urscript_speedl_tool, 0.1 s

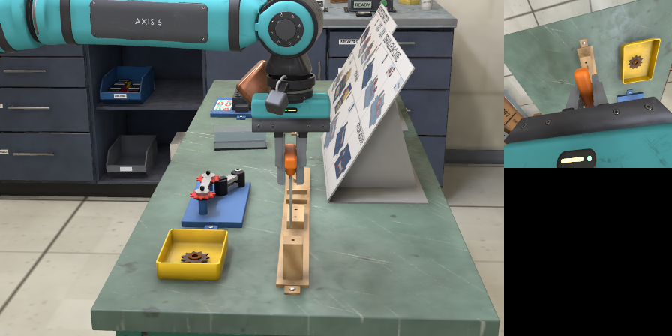R 53 388 1085, 0 100 0, -100 0 4, 16. Camera 556, 0 33 94, 100 1 0

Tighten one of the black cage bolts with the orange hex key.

speedl(in_tool([-0.169, 0.059, -0.034, -0.01, 0.00, -0.60]), a=5)
rq_move(255)
